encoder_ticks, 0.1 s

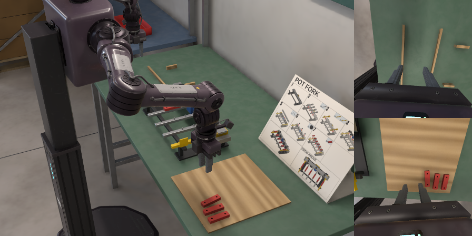R joints 93 111 -114 115 -71 -9 -89, 252 -487 114, 0 1 -100, 3 -100 -1, 29. L joints 111 75 -128 112 -72 -2 30, 395 368 149, 0 0 -100, 100 -9 0, 54. Torso joints 858. Base. Camera -396 -1476 1084, 40 73 -55, 87 -50 -3
3108,3311,752,3358,1238,1945,1036,29,3311,2896,589,3320,1234,2029,2388,54,858,0,0,2048

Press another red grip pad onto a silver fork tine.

3085,3310,714,3266,1311,1962,930,29,3311,2895,589,3319,1234,2030,2388,54,858,0,0,2048
